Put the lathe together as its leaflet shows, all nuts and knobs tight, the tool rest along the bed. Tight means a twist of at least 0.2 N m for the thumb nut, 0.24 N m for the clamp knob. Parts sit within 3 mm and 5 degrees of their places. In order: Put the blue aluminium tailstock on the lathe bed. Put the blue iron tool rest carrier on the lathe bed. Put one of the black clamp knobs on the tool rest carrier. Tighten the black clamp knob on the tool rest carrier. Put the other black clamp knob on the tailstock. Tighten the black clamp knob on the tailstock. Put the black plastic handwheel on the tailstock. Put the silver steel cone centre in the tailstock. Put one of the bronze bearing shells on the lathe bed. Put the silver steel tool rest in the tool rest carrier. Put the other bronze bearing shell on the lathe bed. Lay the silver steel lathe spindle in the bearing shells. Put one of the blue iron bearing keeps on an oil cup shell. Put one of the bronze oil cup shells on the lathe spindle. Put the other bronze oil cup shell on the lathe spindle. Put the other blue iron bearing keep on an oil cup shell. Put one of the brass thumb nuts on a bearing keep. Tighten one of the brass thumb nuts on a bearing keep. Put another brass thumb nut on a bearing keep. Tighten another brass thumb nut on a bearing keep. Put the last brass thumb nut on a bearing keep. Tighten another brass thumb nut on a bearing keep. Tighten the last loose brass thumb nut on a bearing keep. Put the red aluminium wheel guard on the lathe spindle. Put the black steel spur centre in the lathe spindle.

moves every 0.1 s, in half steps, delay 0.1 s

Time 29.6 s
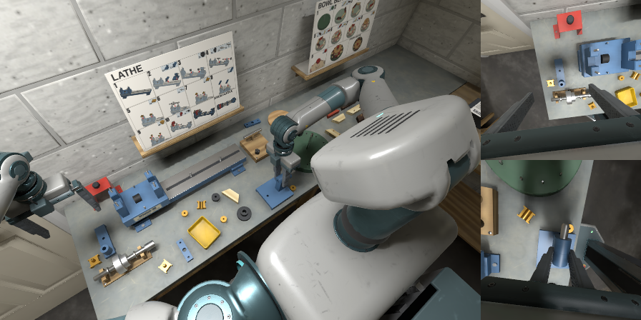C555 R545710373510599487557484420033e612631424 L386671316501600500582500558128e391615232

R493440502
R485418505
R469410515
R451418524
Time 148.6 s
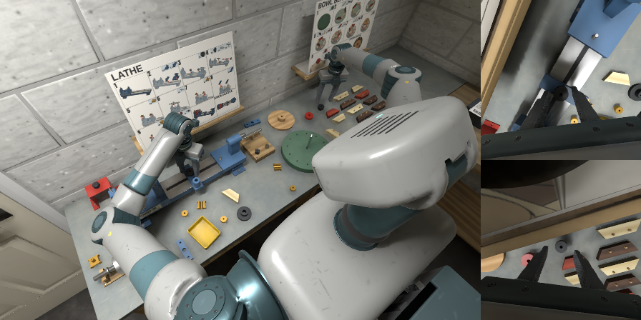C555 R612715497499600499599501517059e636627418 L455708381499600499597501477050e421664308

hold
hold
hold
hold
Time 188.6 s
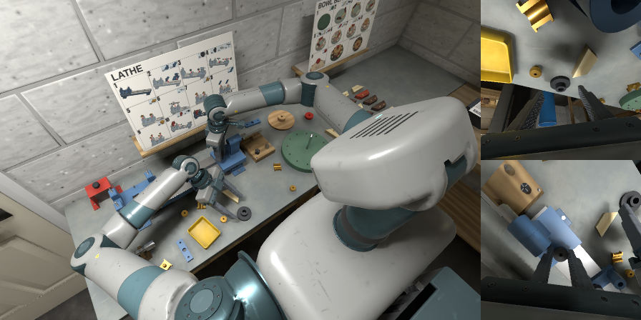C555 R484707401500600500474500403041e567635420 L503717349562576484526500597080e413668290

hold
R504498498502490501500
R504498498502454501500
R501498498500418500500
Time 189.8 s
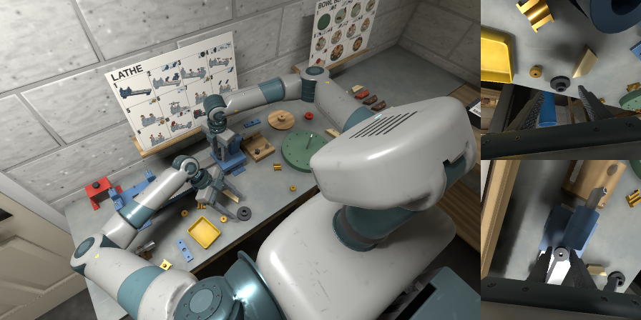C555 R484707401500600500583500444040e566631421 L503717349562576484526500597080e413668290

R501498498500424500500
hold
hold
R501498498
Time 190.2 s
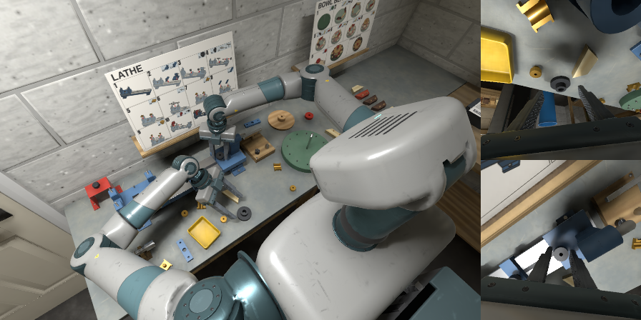C555 R484708401500600500599500490040e566629422 L503717349562576484526500597080e413668290

hold
R501498498500500500500
hold
R501498498500500500490
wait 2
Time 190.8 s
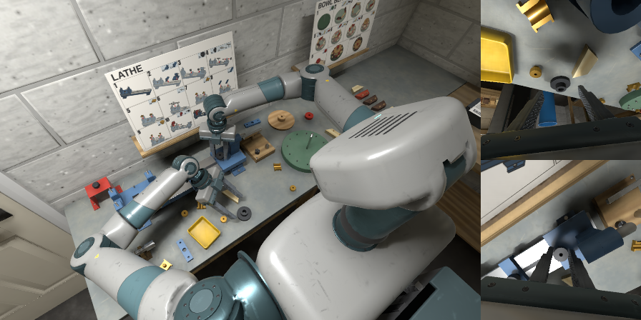C555 R484708401500600500600500491032e566629422 L503717349562576484526500597080e413668290

R501498498500528500500e497498500
R501498498500566500497
R501498498500598500500
R501498498500614500500
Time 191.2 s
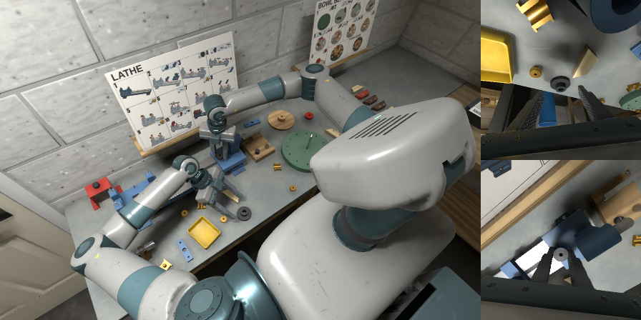C555 R484708401500600500598500478032e566629422 L503717349562576484526500597080e413669290

R501498498500620500500
R501498498500622500500
R500498497500624500500
R500498497500624500500
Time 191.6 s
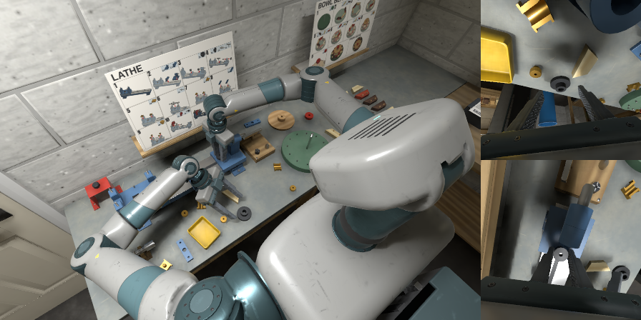C555 R484708401500600500564500423032e566631421 L503717349562576484526500597080e413669290

R500498497500622500500
R500498497500620500500
R500498497502594501500
R500498497502558501500
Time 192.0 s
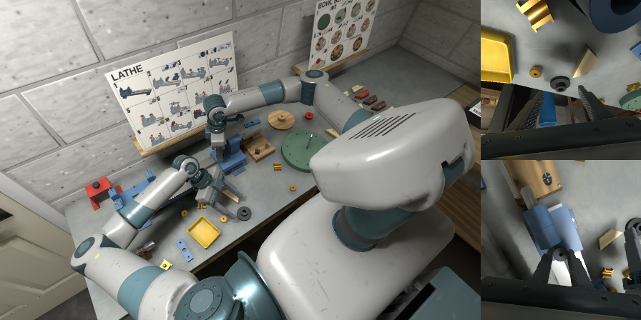C555 R484708401501600500499500400032e566634421 L503717349562576484526500597080e413669290

hold
hold
hold
hold
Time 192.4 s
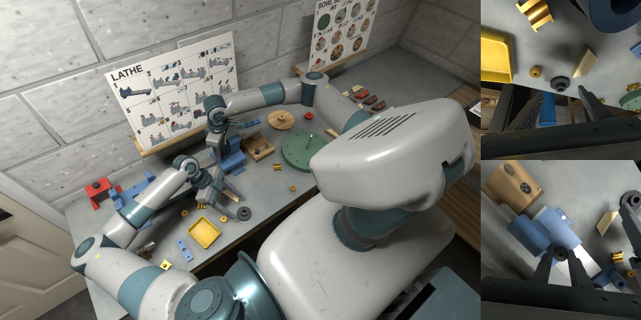C555 R484708401500600500474500404032e567635421 L503717349562576484526500597080e413669290

R500498497500500500508
hold
R501498498
hold
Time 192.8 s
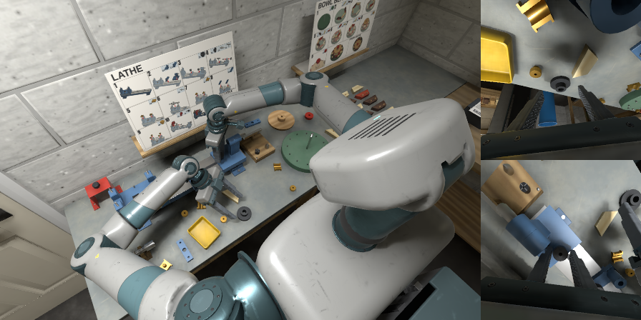C555 R484708401500600500473500404040e566635421 L503717349562576484526500597080e413669290

R503498500500488500500
R503498500500452500500
R501498498500416500500
R501498498500390500500
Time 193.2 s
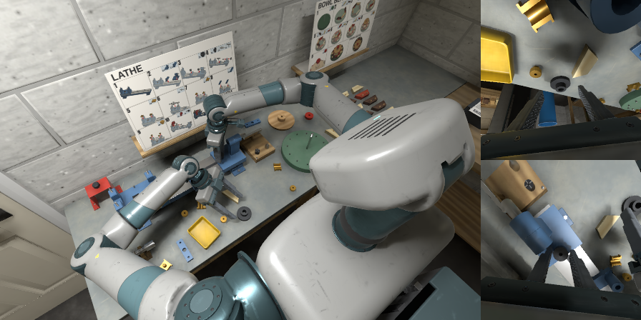C555 R484708401500600500487500401040e566635421 L503717349562576484526500597080e413669290

R501498498500382500500
R501498498500378500500
R501498498500378500500
R501498498500378500500e496480502
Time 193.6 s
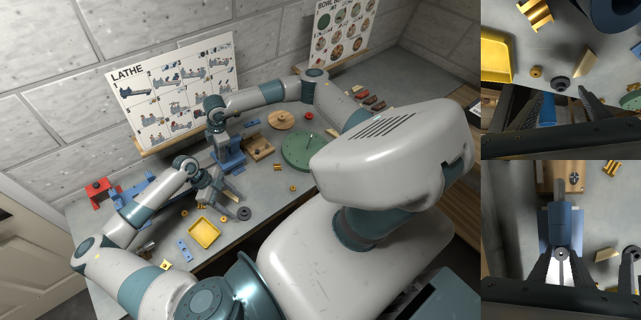C555 R484708401500600500551500414040e566633421 L503717349562576484526500597080e413669290

R501498498500378500500
R503498497500378500500
R503498497500390500500
R501498498500424500500
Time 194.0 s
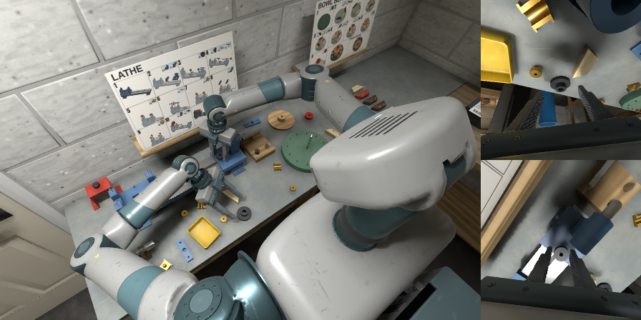C555 R484708401500600500594500467040e566629421 L503717349562576484526500597080e413668290

hold
hold
hold
hold
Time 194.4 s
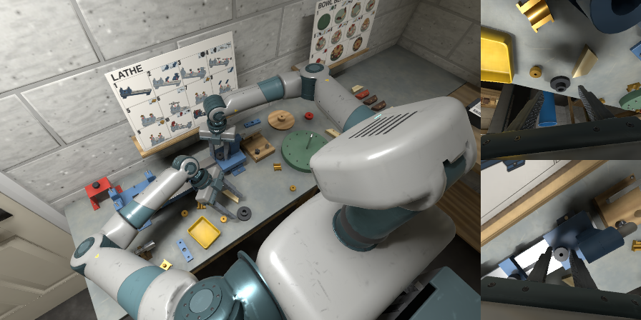C555 R484708401500600500600500491040e566628422 L503717349562576484526500597080e413668290

R501498498500500500490
hold
R500498497
R500498497500528500497
R500498497500566500500
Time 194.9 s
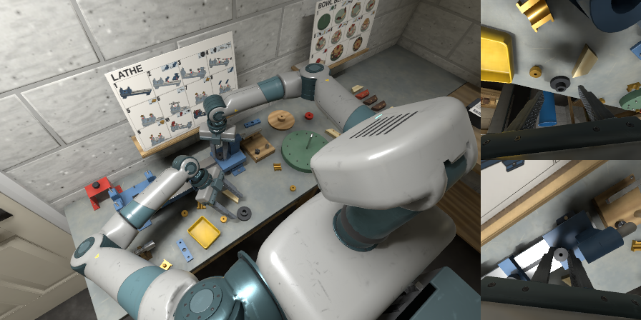C555 R484708401500600500600500491031e566628422 L503717349562576484526500597080e413668290

R500498497499598502496
R501498498499616502508
R501498498500622500500
R501498498500624500500
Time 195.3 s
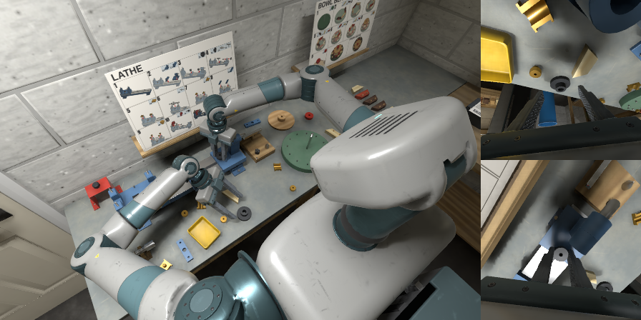C555 R484708401500600500586500449031e566630421 L503717349562576484526500597080e413668290

R501498498500622500500
R501498498500622500500
R501498498500622500500e500512497
R501496498500622500500
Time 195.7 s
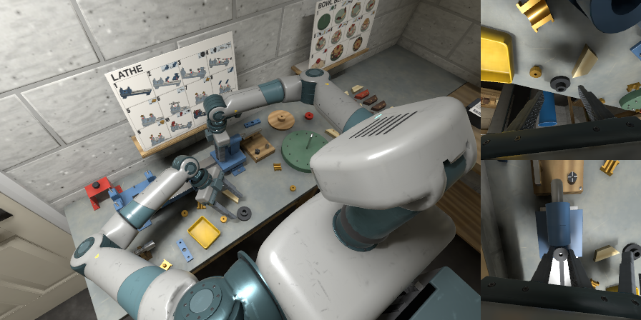C555 R484708401500600500533500406031e567633421 L503717349562576484526500597080e413668290

R501496498502594501500
R501496498500556500500
R501496498500524500500
hold
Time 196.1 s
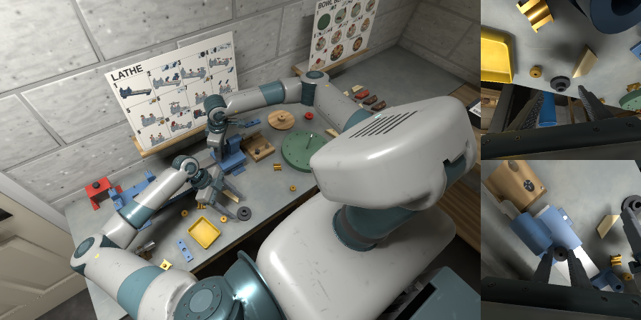C555 R484708401500600500477500403031e567635421 L503717349562576484526500597080e413668290

hold
hold
R501496498500500500514
R501496498500500500509
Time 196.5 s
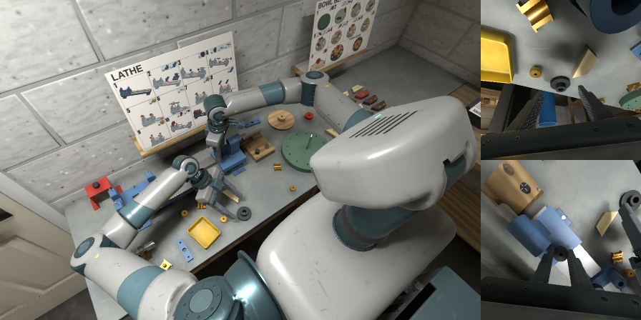C555 R484708401500600500474500403031e567635421 L503717349562576484526500597080e413668290

hold
hold
R503500497500488500500
R503500497502454501500
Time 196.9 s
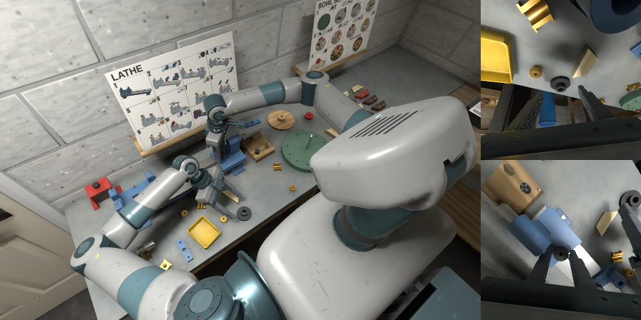C555 R484707401500600500474500403040e567635421 L503717349562576484526500597080e413668290

R501498498502416501500
R501498498500390500500
R501498498500380500500
R501498498500378500500
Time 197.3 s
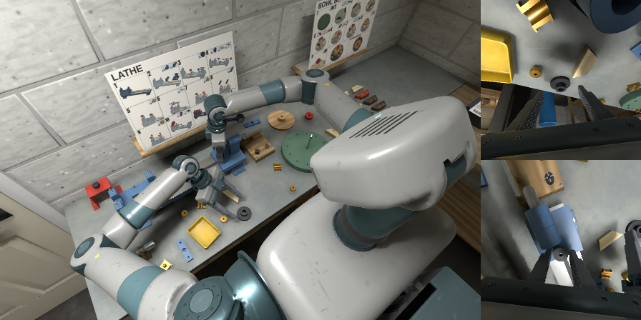C555 R484707401500600500519500402040e567633421 L503717349562576484526500597080e413668290

R501498498500378500500
R500496500500378500500
R501498498500378500500
R501500498500378500500
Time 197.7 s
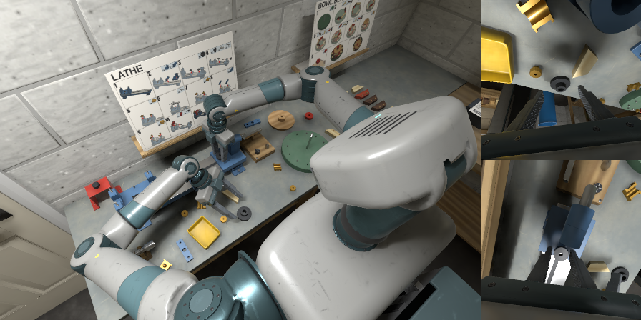C555 R484707401500600500578500437040e566631421 L503717349562576484526500597080e414668290

R503500497500390500500
R501498498500424500500
hold
hold
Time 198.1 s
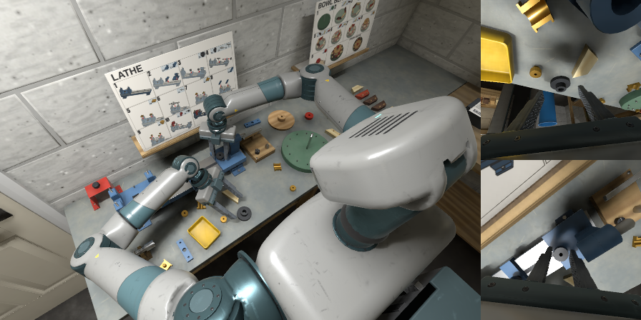C555 R484708401500600500599500488040e566629422 L503717349562576484526500597080e413668290

hold
hold
R501498498500500500490
hold
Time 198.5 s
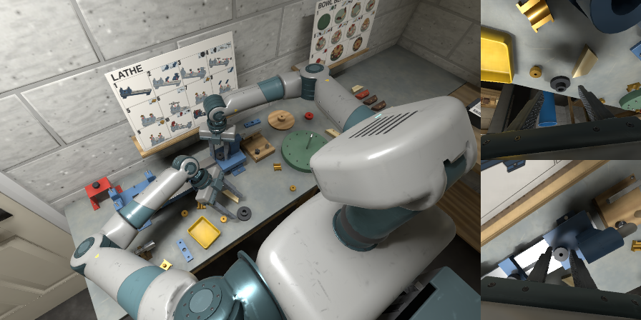C555 R484708401500600500600500491036e566629422 L503717349562576484526500597080e413668290

R501498498
R501498498500528500500
R501498498500566500497
R501498498500600500500
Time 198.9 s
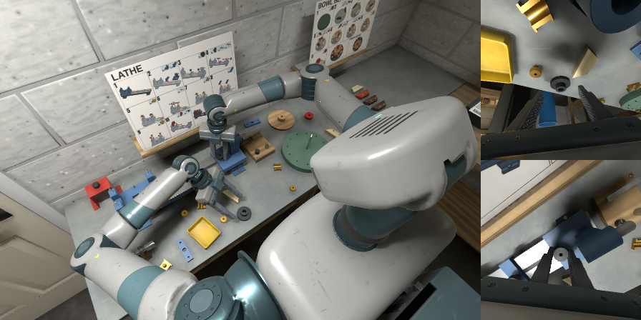C555 R484708401500600500599500484033e566629422 L503717349562576484526500597080e413668290

R501498498500616500500
R501498498500620500500
R501498498500622500500e500512497
R501498498500622500500
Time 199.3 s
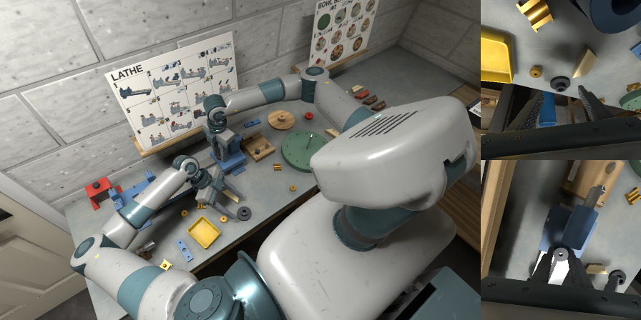C555 R484708401500600500570500428033e566631421 L503717349562576484526500597080e413668290

R501498498500622500500
R501498498500622500500
R501498498500622500500
R501498498500596500500
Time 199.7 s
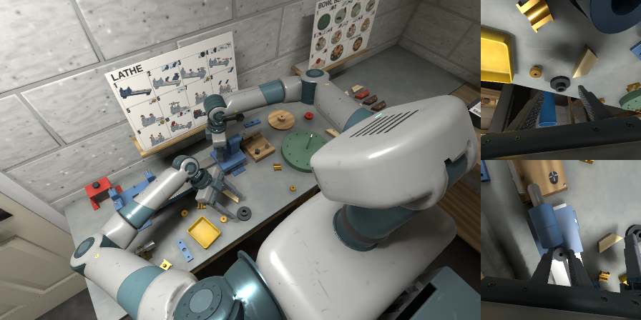C555 R484708401500600500508500400033e567633421 L503717349562576484526500597080e414668290

R501498498500558500500
hold
hold
hold
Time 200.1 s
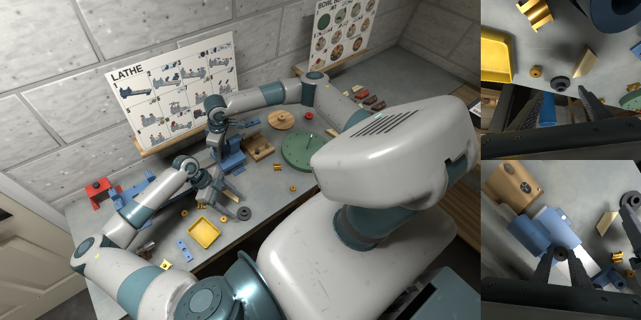C555 R484708401500600500474500403033e567635420 L503717349562576484526500597080e414668290

hold
R501498498500500500507
hold
hold
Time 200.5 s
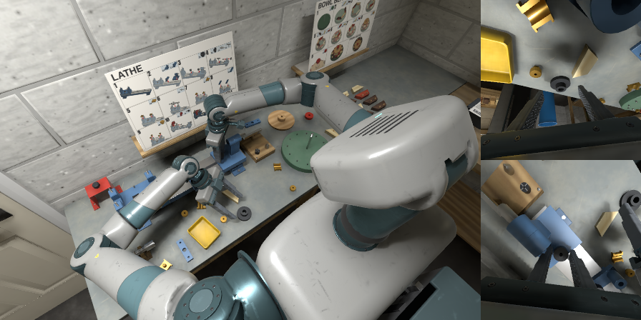C555 R484708401500600500474500403040e567635420 L503717349562576484526500597080e414668290

hold
R501498498500488500500
R501498498500454500500
R501498498500416500500
R501498498500390500500
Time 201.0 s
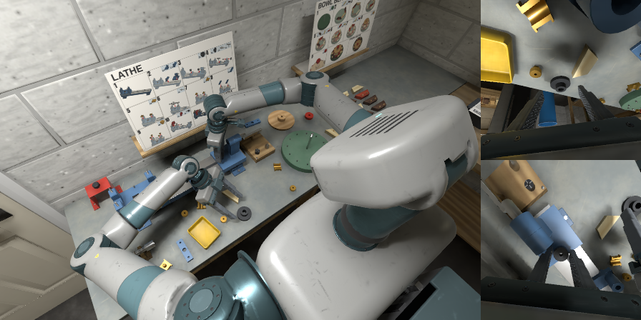C555 R484708401500600500487500401040e567635420 L503717349562576484526500597080e414668290

R501498498502380501500
R501496498502378501500
R503498497500378500500
R501498498500378500500
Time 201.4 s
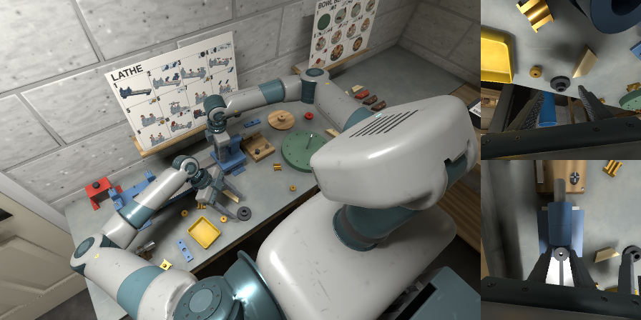C555 R484708401500600500551500414040e567632421 L503717349562576484526500597080e414668290

R501498498500378500500
R501498498500378500500
R503498497500390500500
R501498498500424500500
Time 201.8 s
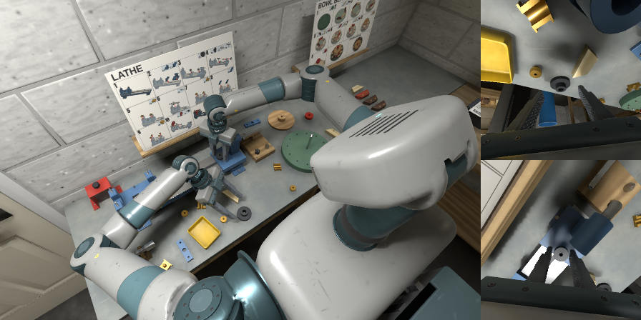C555 R484708401500600500594500467040e566630421 L503717349562576484526500597080e414668290

R501498498
hold
hold
hold
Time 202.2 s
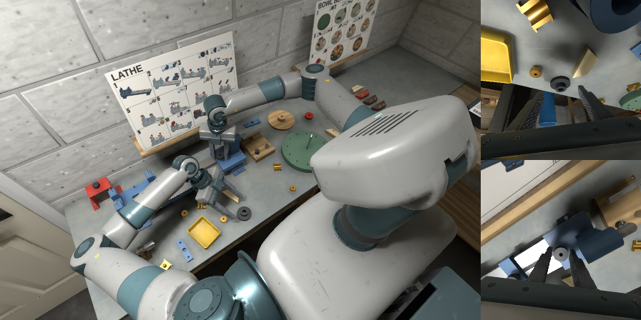C555 R484708401500600500600500491040e566629421 L503717349562576484526500597080e414668290

R501498498500500500490
hold
R501498498500502500500
R501498498500528500500
R501498498500566500495
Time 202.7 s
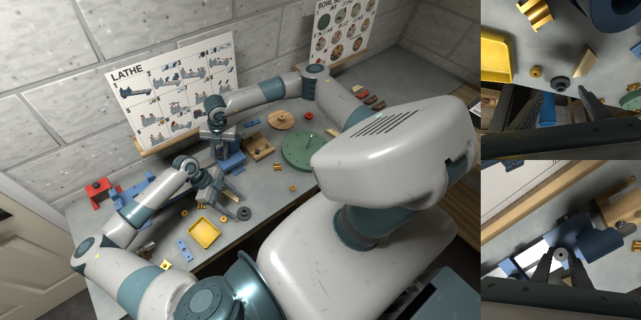C555 R484708401500600500600500491033e566629421 L503717349562576484526500597080e414668290

R501498498500598500500e498508499
R501498498500616500500
R501500498500620500500
R501500498500622500500
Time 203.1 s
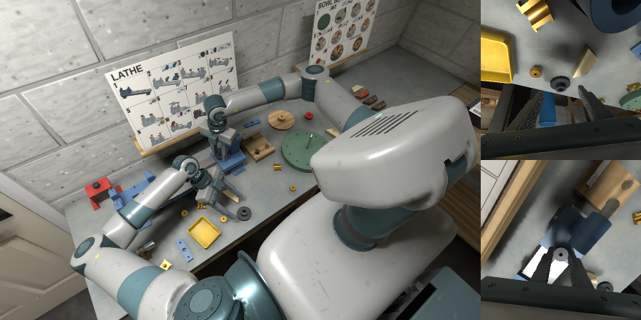C555 R484708401500600500586500449033e566630421 L503717349562576484526500597080e414668290

R501498498500622500500
R501498498500622500500
R501498498500622500500
R501498498500622500500
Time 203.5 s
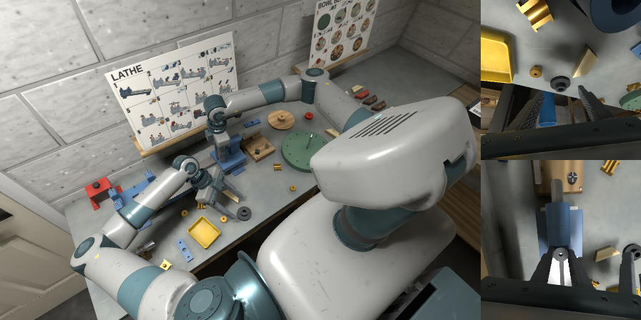C555 R484708401500600500533500406033e567633421 L503717349562576484526500597080e413668290

R501498498500596500500
R501498498500558500500
hold
hold
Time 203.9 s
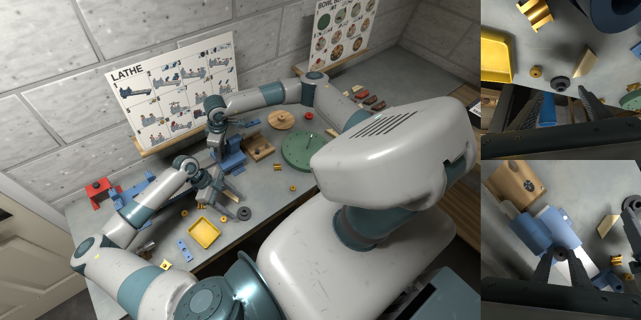C555 R484708401500600500477500403033e567635420 L503717349562576484526500597080e413668290

hold
hold
R501498498499500502514
R501498498499500502507
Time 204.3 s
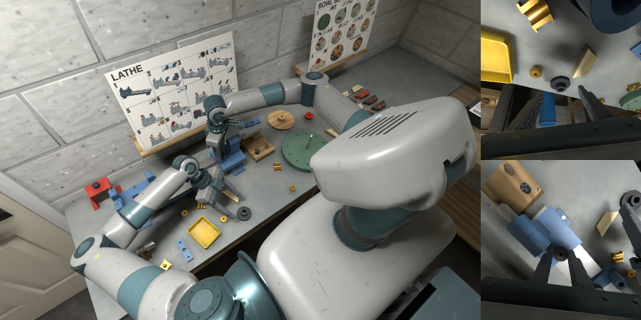C555 R484708401500600500474500403033e567635420 L503717349562576484526500597080e413668290

hold
hold
R501498498500488500500
R501498498500454500500
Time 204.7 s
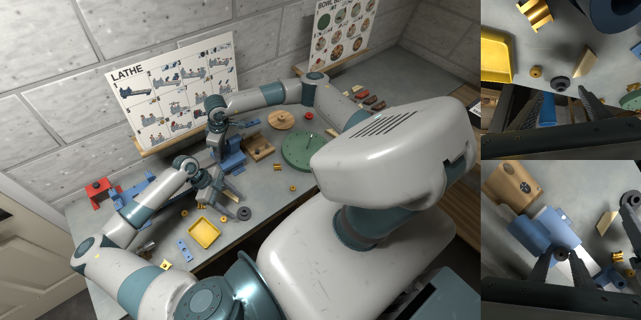C555 R484708401500600500474500403040e567635421 L503717349562576484526500597080e413668290

R501498498500416500500
R501498498500390500500
R503498497500380500500
R501498496500380500500e493478502
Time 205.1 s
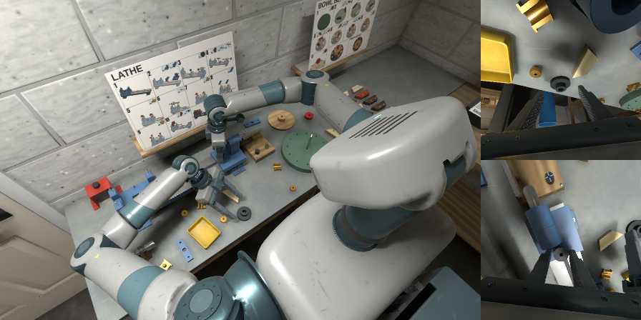C555 R484708401500600500519500402040e567634421 L503717349562576484526500597080e413668290

R501498496500378500500
R501498498502378501500
R501498498500378500500
R501498498500378500500
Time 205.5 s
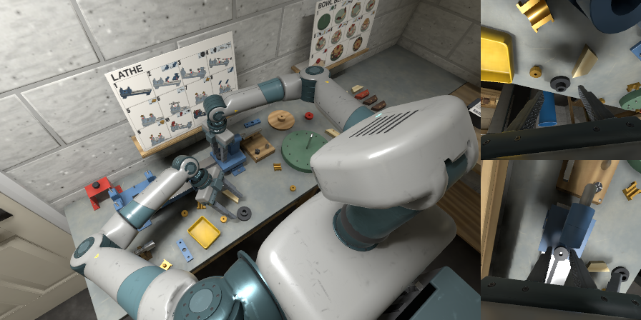C555 R484708401500600500578500437040e566630421 L503717349562576484526500597080e414668290

R501498498500390500500
R501498498500424500500
hold
R503498500500486500500
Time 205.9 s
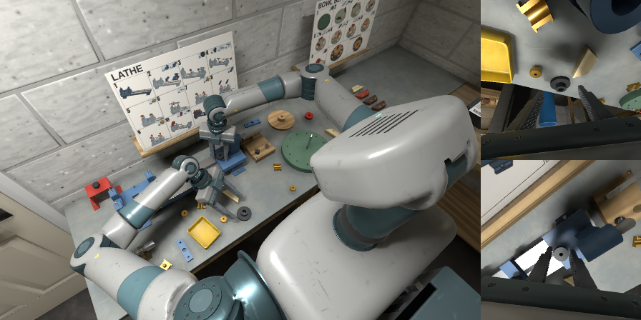C555 R484708401500600500599500488040e566628421 L503717349562576484526500597080e414668290

hold
hold
R501498498
hold
R501498498500500500489
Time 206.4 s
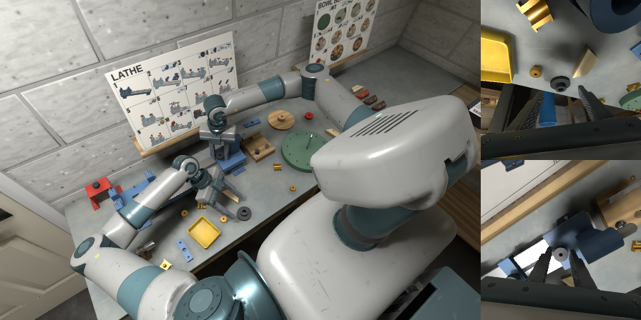C555 R484708401500600500600500492040e566628422 L503717349562576484526500597080e414668290

hold
R501498498500502500500
R501498498500528500500
R501498498500566500500
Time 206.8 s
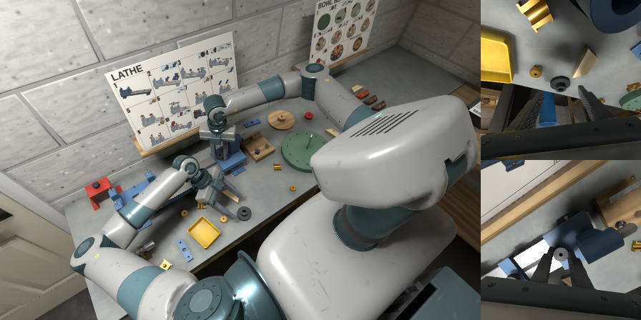C555 R484708401500600500600500491033e566628422 L503717349562576484526500597080e414668290

R501498498500600500500
R501498498500616500500
R501498498500620500500
R501498498500622500500
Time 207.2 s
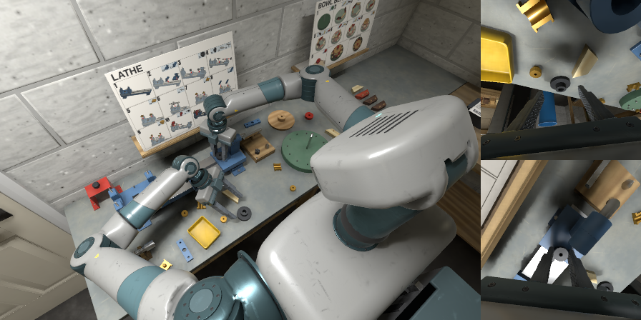C555 R484708401500600500586500448033e566630421 L503717349562576484526500597080e414668290

R501498498500622500500
R501498498500622500500e497512497
R501498498500622500500
R501498498500622500500
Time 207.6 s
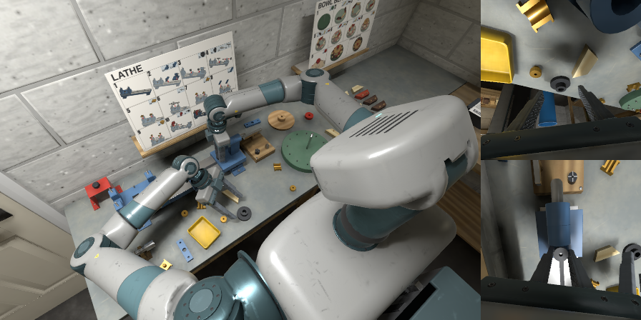C555 R484708401500600500533500406033e567633421 L503717349562576484526500597080e414668290

R501498498500596500500
hold
R501496498500524500500
hold
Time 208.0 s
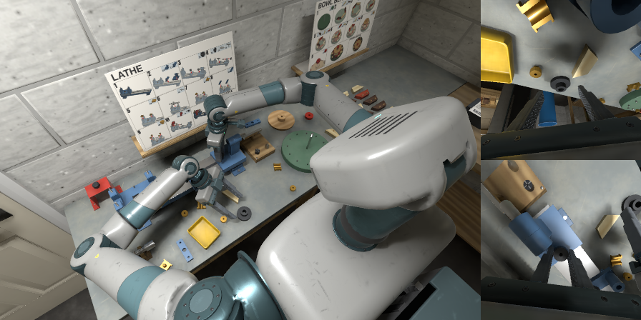C555 R484708401500600500477500403033e567635421 L503717349562576484526500597080e413668290

hold
hold
R501496498500500500514
R501496498500500500507
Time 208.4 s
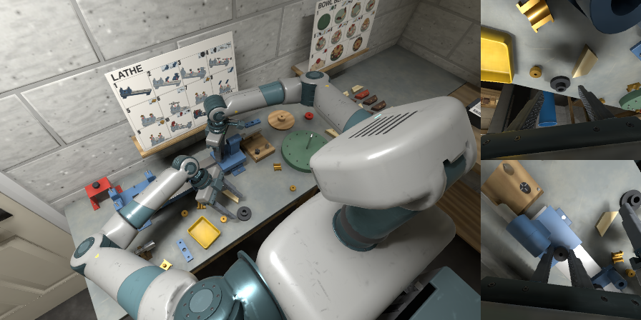C555 R484708401500600500474500404033e567635421 L503717349562576484526500597080e413668290

R503498497
hold
R503500497500488500500
R501498498500452500500
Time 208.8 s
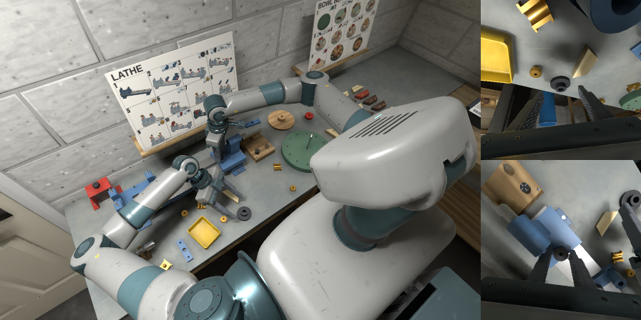C555 R484708401500600500474500404040e567635421 L503717349562576484526500597080e413668290

R501498498500416500500
R501498498500392500500
R501498498500382500500
R501498498500378500500
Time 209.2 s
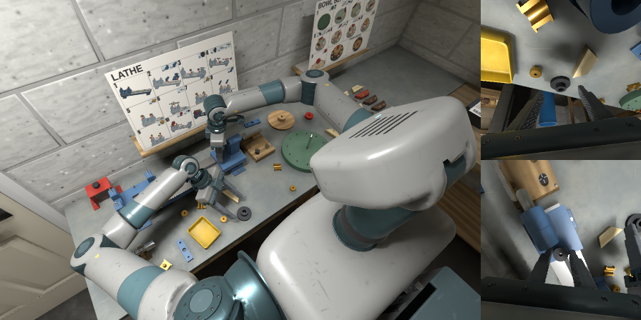C555 R484708401500600500510500401040e567633421 L503717349562576484526500597080e413668290

R500498500500378500500
R500498500500378500500
R501498498500378500500
R503498497500378500500
